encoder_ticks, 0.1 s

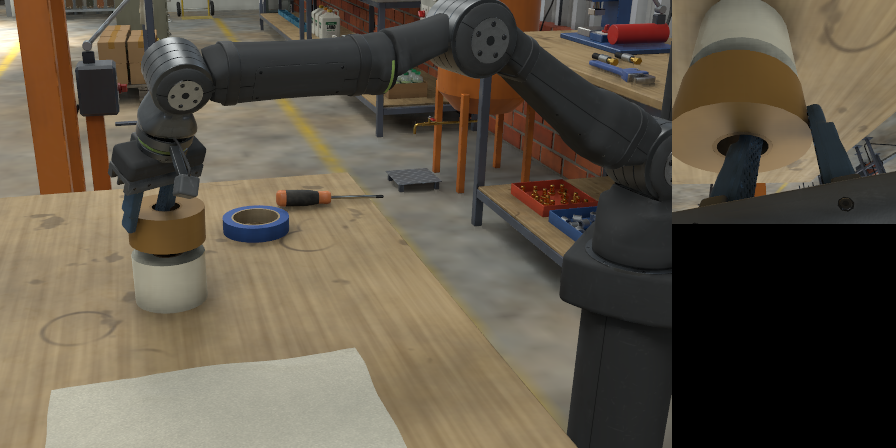R joints 34 64 25 -24 82 71, 632 -519 130, -10 -42 -90, 97 -24 0, 39. Camera 1372 234 515, -79 -49 -36, -52 85 0
2432,2773,2335,1771,2985,2859,39

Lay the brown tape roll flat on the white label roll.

2433,2772,2337,1772,2986,2858,30
